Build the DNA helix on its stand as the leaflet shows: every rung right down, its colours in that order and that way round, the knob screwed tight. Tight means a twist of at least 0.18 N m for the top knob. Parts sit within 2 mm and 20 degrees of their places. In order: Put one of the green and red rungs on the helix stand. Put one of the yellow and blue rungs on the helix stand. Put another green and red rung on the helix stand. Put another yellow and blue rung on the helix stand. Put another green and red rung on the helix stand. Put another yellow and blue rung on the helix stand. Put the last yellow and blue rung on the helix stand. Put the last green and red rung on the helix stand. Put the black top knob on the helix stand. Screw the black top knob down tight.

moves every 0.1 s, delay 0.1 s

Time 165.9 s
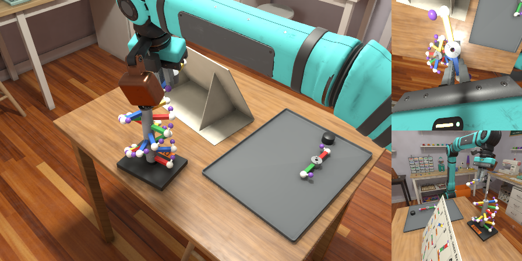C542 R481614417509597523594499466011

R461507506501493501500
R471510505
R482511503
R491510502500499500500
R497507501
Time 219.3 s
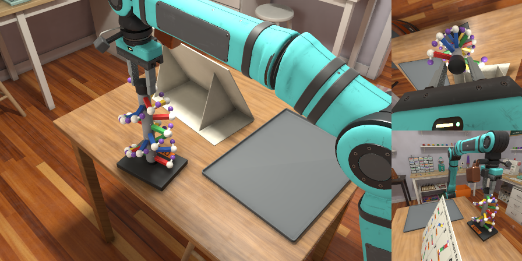C542 R467624427500600499420501560049

R501498499500436501500
R501498500500435501500
R501498500500435501500
R501499500500436501500
R501499500500436500500
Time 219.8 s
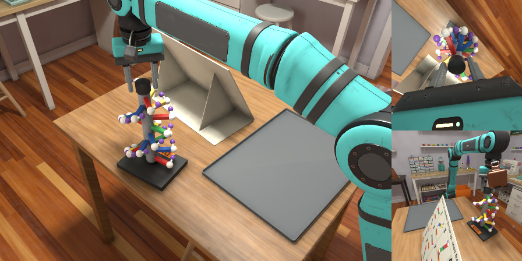C542 R467624427500600499405500468049

R502499500500436500500
R501498499500436500500
R501498499500436501500
R502498499500436501500
R502498500500436501500
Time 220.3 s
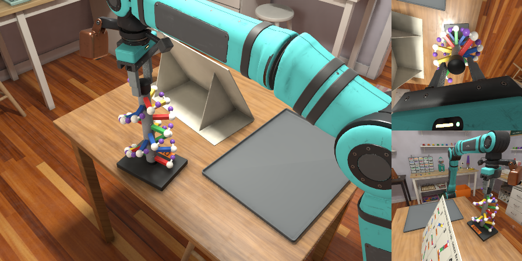C542 R467624427501600500471500404049

R502499500500436500500
R501499500500436500500
R501499500500435500500
R501499500499435500500
R501499500499436499500
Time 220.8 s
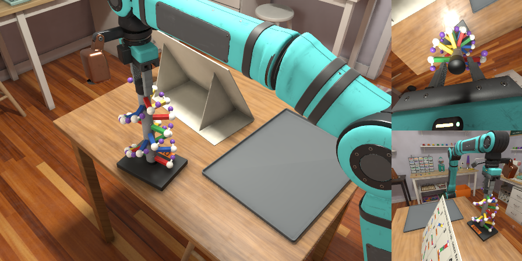C542 R467624427500600501562501422049

R501499500500436499500
R501498500500436500500
R502498499500436500500
R502498499500438500500
R501499500500446500500
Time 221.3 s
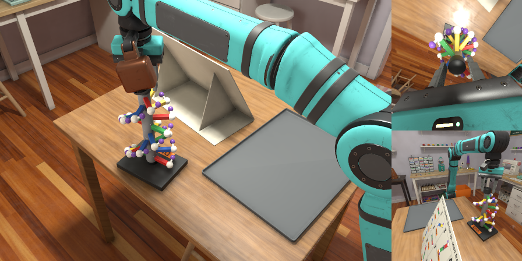C542 R467624428500600500600500506049

R501498500500458500500
R501499500500475500500
hold
hold
R502498499500500500495
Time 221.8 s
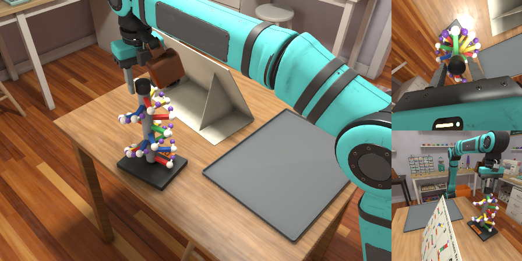C542 R467624428500600500586500552049

hold
R501498500500500500495
R501499500500500500495
R501499500500500500495
R501499499500500500495
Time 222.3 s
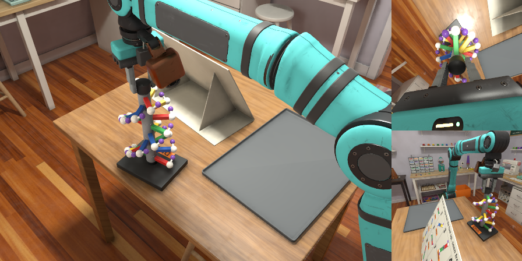C542 R467624428500600500586500552037

hold
hold
R502498499500500500495
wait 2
R502499499500511500508
R502499499500523500500
R502499499500540500500
R502499499500552500500
R501499499500560500500
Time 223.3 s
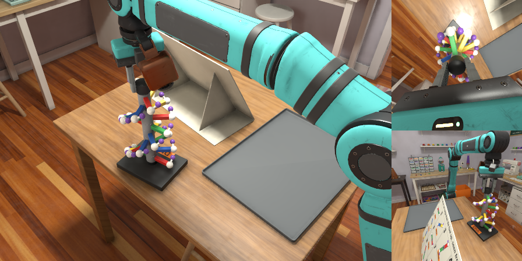C542 R467624428500600500595500532037

R501499499500563500500
R501499499500564500500
R501500499500564500500
R501500499500563501500
R501500499500563501500
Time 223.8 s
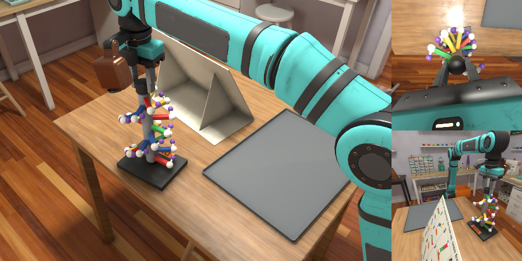C542 R468624428501600500583500444037

R501500499500563501500
R501500499500561500500
R501500499500553500500
R501500499500541500500
R501500499500525500500
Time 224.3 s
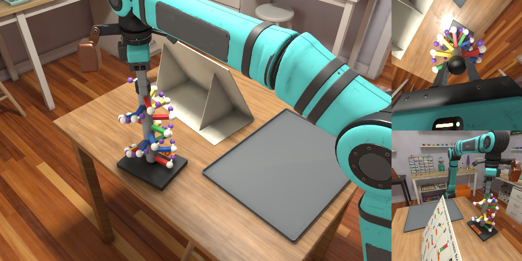C542 R468624427501600500514500401037

hold
hold
hold
hold
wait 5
R501500500500510500500
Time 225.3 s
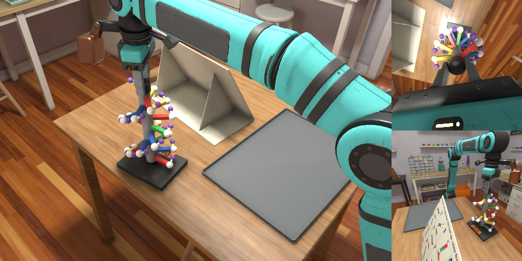C542 R468624427501600500484500401037

R500500500500522500500
R500500500500540500500
R500500500501552500500
R500500500501561500500
R500500500501563500500
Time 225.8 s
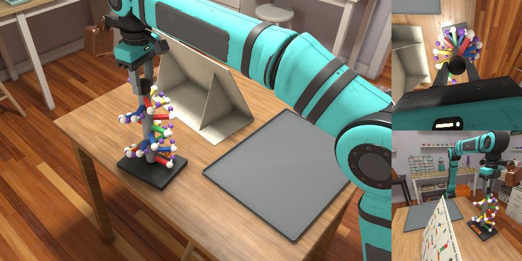C542 R468624427501600499440500420037

R501500500501564501500
R501500500501564501500
R501500500501564500500
R500500500500562500500
R500500500500554500500
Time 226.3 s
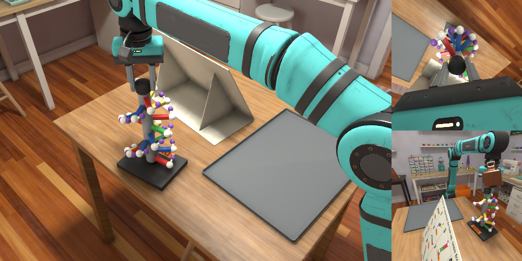C542 R467624427500600500400500503037

R501500500500542500500
R501500500500525500500
hold
hold
hold
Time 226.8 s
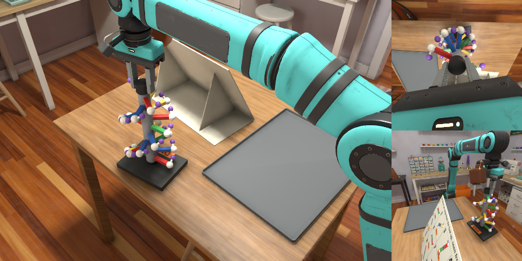C542 R467624427500600500413500549037

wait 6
R501499500500508500500
R501499500500519500500
R501500500500533500500
R501500500500543500500
R501499500500550500500
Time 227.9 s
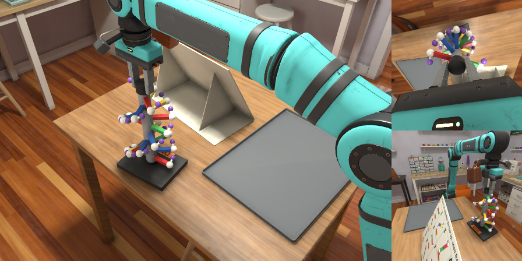C542 R467624427500600500428500569037

R501499500500553500500
R501499500500553500500
R501499500500553500500
R501499500500553500500
R501499500500551500500
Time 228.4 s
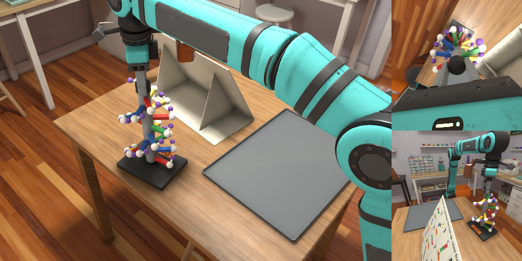C542 R467624427500600500497500600037

R501499500500544500500
R501499500500534500500
R501499500500521500500
hold
hold
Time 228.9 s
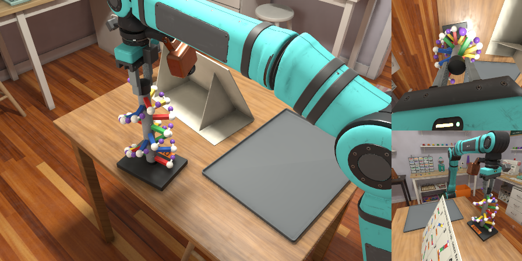C542 R467624428500600500549500587037

hold
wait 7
R501498499500500500514
R501498499500500500512
hold
hold
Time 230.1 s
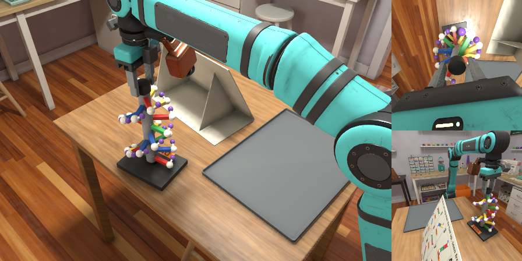C542 R467624428500600500550500586049

R502498500500498501500
R501498500500489501500
R501498500500477500500
R501499500500460500500
R501499500500447500500
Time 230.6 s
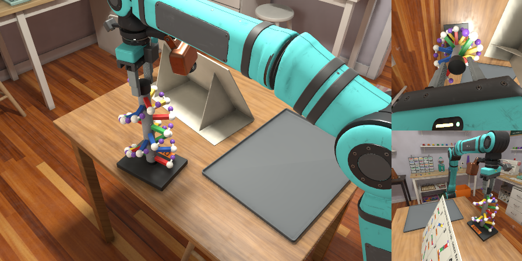C542 R467624428500600500536500593049

R502499499500439500500
R502498499500436500500
R502498499500436501500
R502498500500436501500
R502499500500436501500
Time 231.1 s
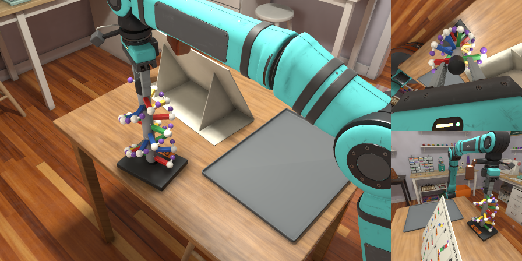C542 R467624427500600499449501586049

R502499499501436500500
R501499499501436500500
R501498499501436501500
R501498500500435501500
R502499500500435501500
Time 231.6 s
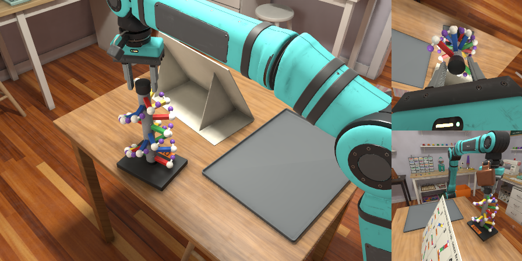C542 R467624427500600500400500507049

R502499500500436500500
R502499499500436500500
R501498499500436500500
R501499499500436500500
R501499500500436500500
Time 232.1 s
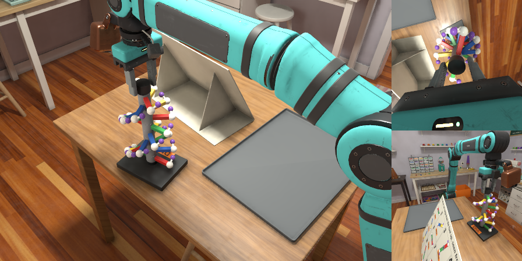C542 R467624427501600500430500428049

R501499500500436500500
R502498500499435500500
R502498499499435500500
R502498500499436500500
R501499500500436500500
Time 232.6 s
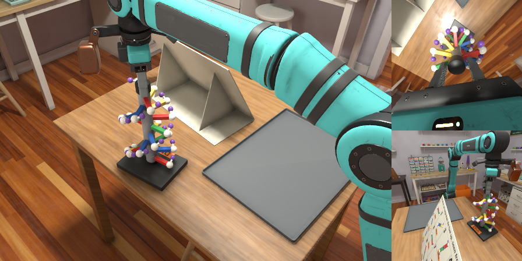C542 R468624427501600500529500404049

R501499500500436500500
R501499499500436500500
R501498499499436500500
R501498500499436500500
R501499500500436500500
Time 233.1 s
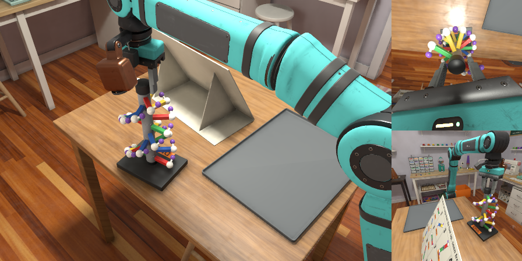C542 R467624427500600500595500468049

R502499500500437500497
R502498499500446500496
R502498499500458500497
R501499500500476500500
R501499500500489500500
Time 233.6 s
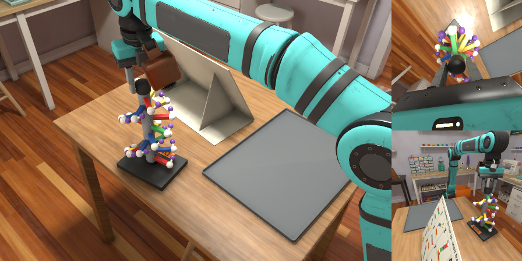C542 R467624427500600500588500547043

hold
R501499500500500500497
R501498499500500500496
R501498499500500500497
hold
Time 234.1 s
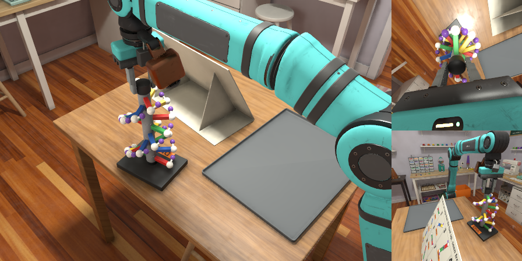C542 R467624428500600500586500552038

R501498499500500500497
hold
hold
R501498499500500500496
R501498499500500500508
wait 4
R501498499500511500500
R501499499500523500500
R501499499500540500500
R501499499500551500500
R501499499500559500500
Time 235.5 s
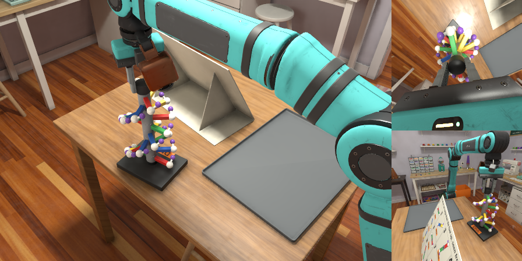C542 R467624428500600500595500532037

R501499499500562500500
R501499500500562500500
R501499500500562500500
R501499500500562500500
R501499500500563501500
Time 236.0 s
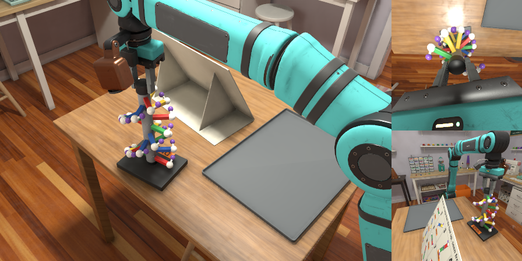C542 R468624428501600500584499445037

R501499500501563501500
R500500500501563501500
R500500500501562500500
R500500500500561500500
R501500500501552500500
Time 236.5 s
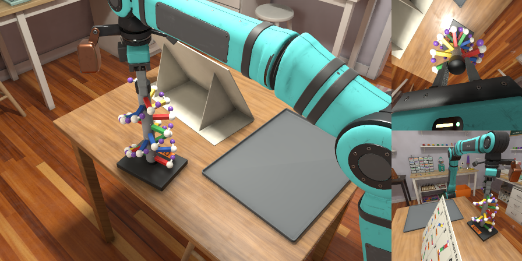C542 R468624427501600500505500400037

R501500500501540500500
R501500500501524500500
hold
hold
hold
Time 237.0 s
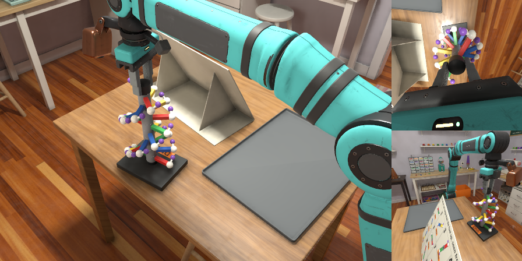C542 R468624427501600500452500413037

hold
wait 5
R501499500500509500500
R501499500500521500500
R501500500500537500500
R501500500501548500500
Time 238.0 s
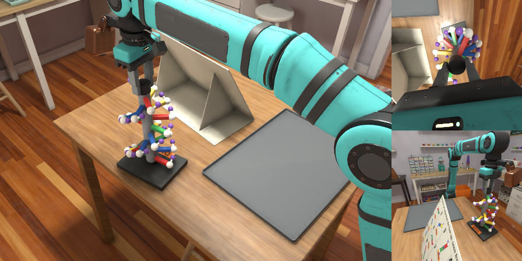C542 R467624427501600499439500421037

R501500500501555500500
R501500500501558500500
R501500500501558500500
R501500500501558500500
R501500500500558500500
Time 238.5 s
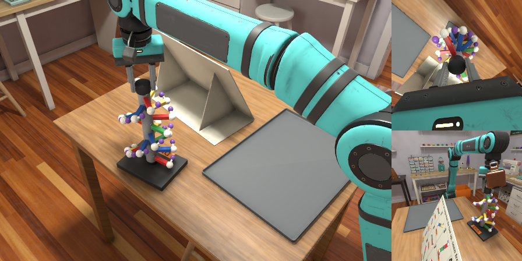C542 R467624427500600499400500491037

R501500500500559500500
R501500500500559500500
R501499500500559500500
R501499500500558500500
R501499500500558500500
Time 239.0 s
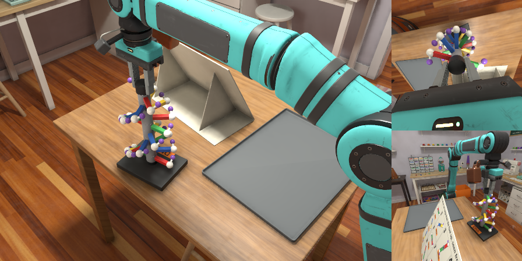C542 R467624427500600499429500571037

R501500500500558500500
R501500500500559500500
R501500500500559500500
R501500500500557500500
R501500500500549500500
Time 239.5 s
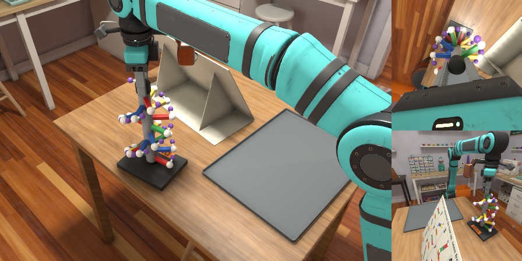C542 R467624427499600500509500600037

R501500500500538500500
R501499500500523500500
hold
hold
hold
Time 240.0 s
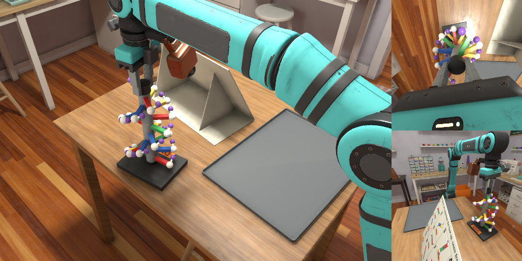C542 R467624427500600500550500586037

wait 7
R501498500500499500514
R501498500500499500512
hold
hold
R502498499500498500500
R501499500500490500500
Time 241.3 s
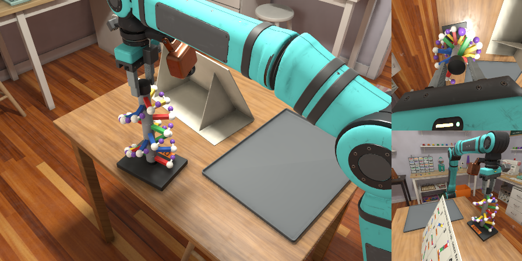C542 R467624428500600500550500587049

R501499500500478500500
R501499500500461500500
R502498499500447500500
R502498499500439500500
R502498499500436501500
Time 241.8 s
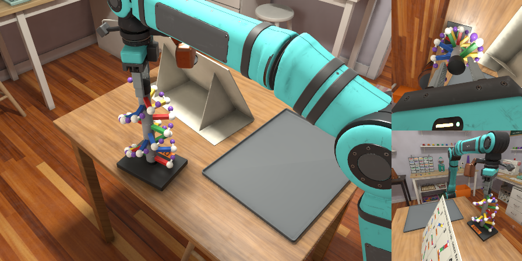C542 R467624427500600500504500600049

R501499499500436501500
R501499499500435500500
R501499499501435500500
R501499500500435500500
R502498500500436501500
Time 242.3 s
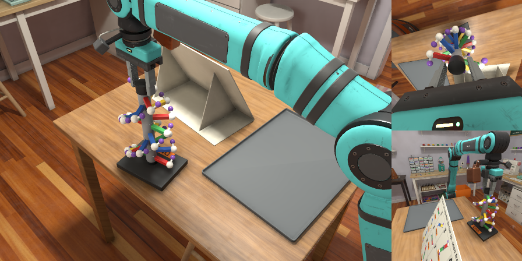C542 R467624427500600500420501560049

R502498500500436501500
R502498499500436501500
R501498499500436500500
R501499499500436500500
R501499500500436500500
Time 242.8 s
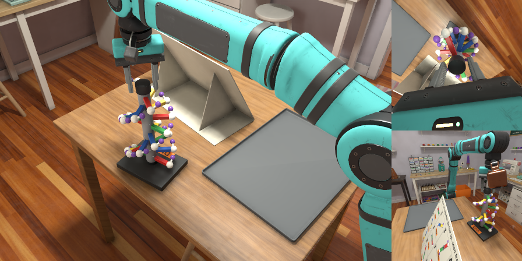C542 R467624427501600499405500469049

R502499500500436501500
R502498500500436501500
R501499500500436501500
R501499499500436500500
R501499499500435500500
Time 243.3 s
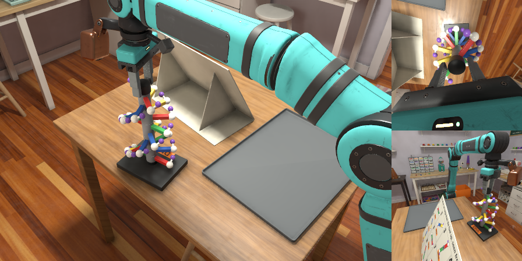C542 R468624427500600500471500404049

R502498499500435500500
R502498500499436500500
R502499500499436500500
R501499500499436500500
R501499500500436500500
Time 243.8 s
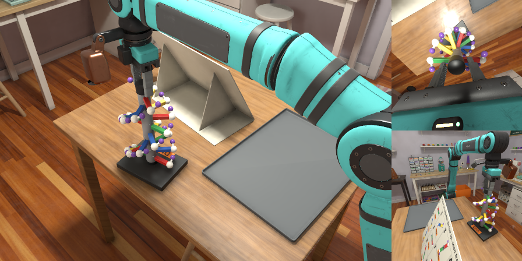C542 R468624427500600500562500422049

R501498500500436500500
R501498500500436500500
R501499499500436500500
R501499499500437500497
R501499499500446500496
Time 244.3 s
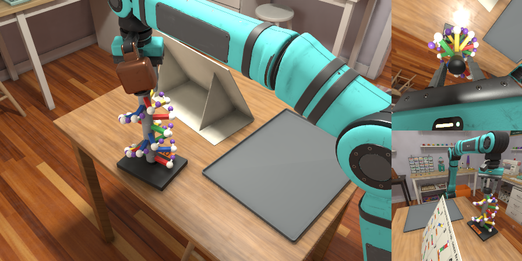C542 R467624428500600500600500506049

R501498500500458500497
R501499500500476500500
R502498500500489500500
hold
R502498499500500500497
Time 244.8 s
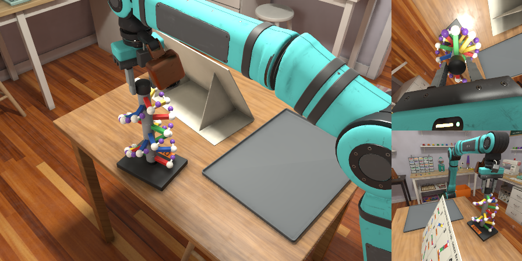C542 R467624428500600500586500552043

R501499499500500500496
R501499499500500500497
hold
R501499500500500500497
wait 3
R501499500500509500500
R501499500500519500500
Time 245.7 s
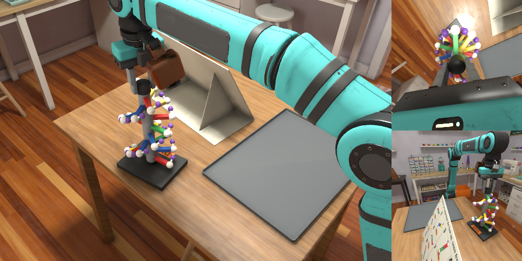C542 R467624427500600500586500552037

R501499500500533500500
R501499500500543500500
R501499500501550500500
R501499500501553500500
R501499500500553500500
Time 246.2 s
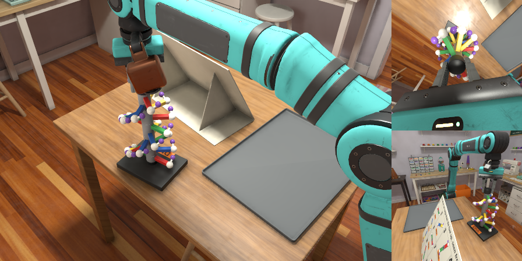C542 R467624427500600500600500507037

R501499500500553500500
R501499500500552500500
R501499500500551500500
R500499500500544501500
R500499500500534501500
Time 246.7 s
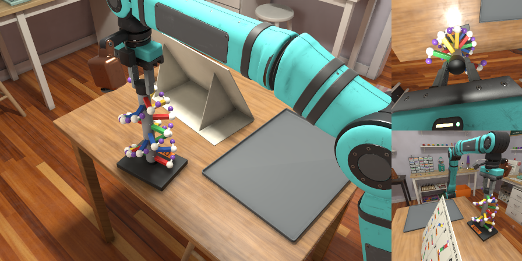C542 R467624427501600500576499434037

R501499500501520501500
hold
hold
R501499500500500500500
hold
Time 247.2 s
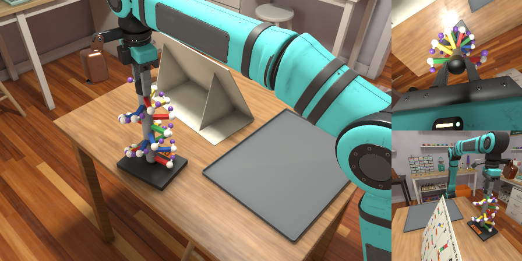C542 R468624427500600500551500414037

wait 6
R501499500500502500496
R501499500500505500500
R501500500500509500505
R501500500500511500500
R501500500500513500500
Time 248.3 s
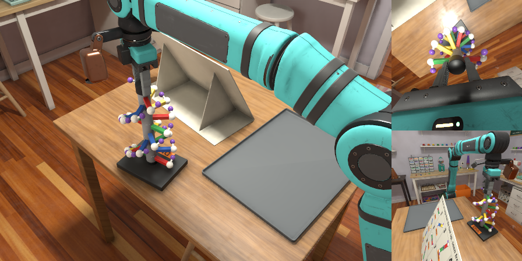C542 R468624427501600500547500412037

R501500500500513500500
R501500500500511500500
R501501500500508500500
R501501500500505500500
hold
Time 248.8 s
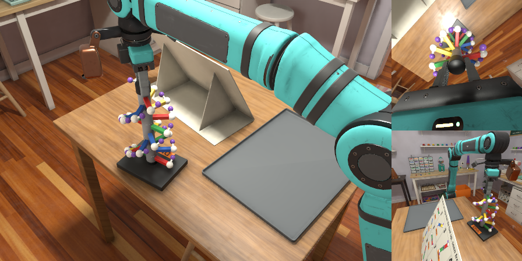C542 R468624427501600500531500405037

hold
hold
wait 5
R501501500500504500500
R501501500500509500500
R501501501500515500500
